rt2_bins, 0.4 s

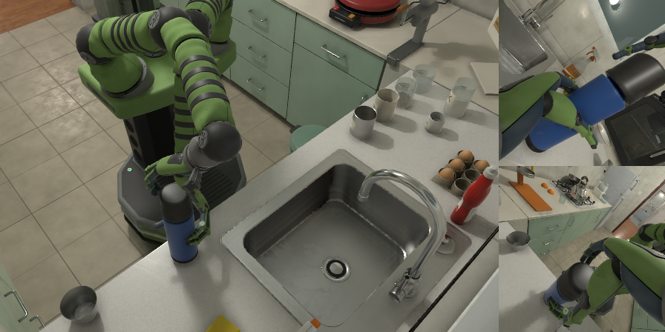R 662 -377 252, -1 -2 -100, -93 -37 2, 110, tips 15 -21 143, 23 103 144, 6 104 144. L 645 -399 115, 34 -94 -1, -94 -34 0, 78, tips 15 5 145, 23 -87 145, 6 -88 145. Camera 1202 -651 1046, -48 44 -76, 67 74 1

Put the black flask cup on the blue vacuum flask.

0 127 130 127 127 127 175 17 128 128 128 128 128 128 128 128 128 128 128 128 128 128 128 120 128 128 128 128 128 128 128 128 128
